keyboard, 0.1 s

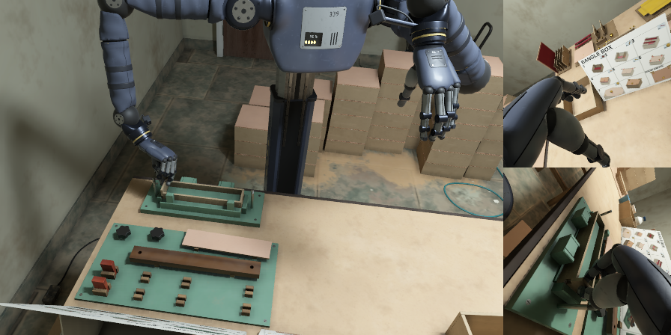R -233 837 909, 1 91 -42, 98 -8 -15, 0, tips 15 40 124, 16 56 125, 7 45 63, -10 43 56, -22 41 51. L 338 439 683, 0 100 0, -14 0 99, 96, tips 15 12 123, 21 -106 124, 4 -106 125, -13 -107 122, -28 -104 102. Base. Camera 902, 2 65 76, 100 -3 0

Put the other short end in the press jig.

R> f2
